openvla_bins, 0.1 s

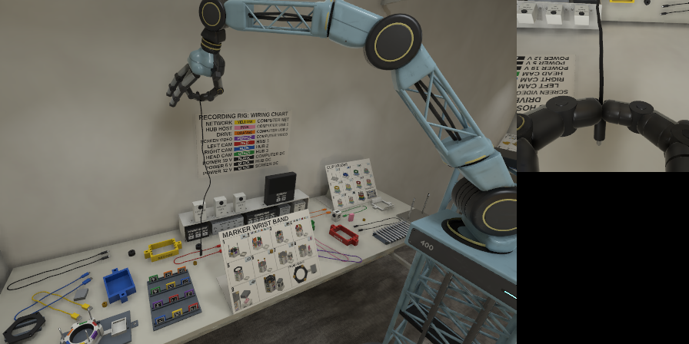R -208 -258 876, -34 68 65, -86 5 -51, 0, tips 0 -12 158, 30 94 177, 0 8 161, -30 94 177. Base. Camera 1636, 5 -92 -39

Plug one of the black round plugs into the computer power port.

129 134 136 128 129 129 0 128 128 128 128 128 128 128 128 128 128 128 128 128 128 128
